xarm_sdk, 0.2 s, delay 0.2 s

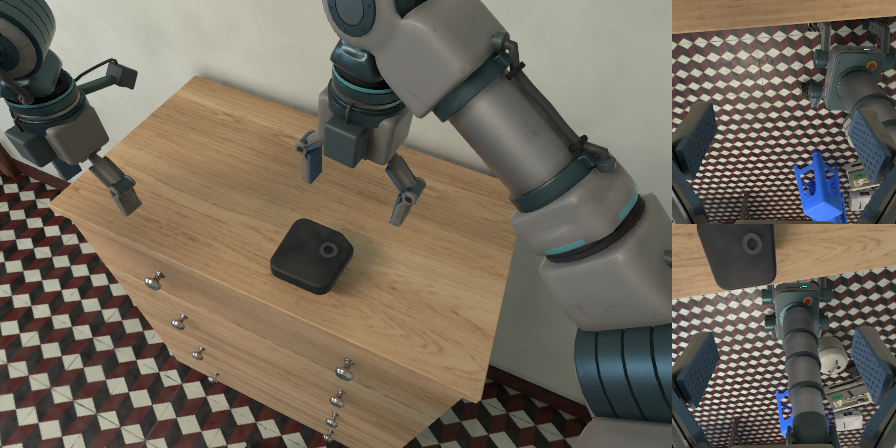R 449 62 267, 0 0 -100, 0 -100 0, 96. L 337 365 189, 0 0 -100, 0 -100 0, 96. Base. Camera 175 -52 614, 53 26 -80, 51 -86 6
right.set_servo_cartesian([448.9, 61.8, 266.7, 179.8, 0.1, 0.0])
right.set_gripper_position(850)
left.set_servo_cartesian([336.9, 365.4, 188.6, 179.8, 0.1, 0.0])
left.set_gripper_position(850)
base.move(0.0, 0.0, 0.0)

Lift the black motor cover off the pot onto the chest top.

right.set_servo_cartesian([450.4, 59.0, 258.3, 180.4, -0.4, 4.4])
right.set_gripper_position(561)
left.set_servo_cartesian([343.2, 357.0, 184.5, 179.3, 0.8, 4.7])
left.set_gripper_position(556)
base.move(0.0, 0.1, 0.0)
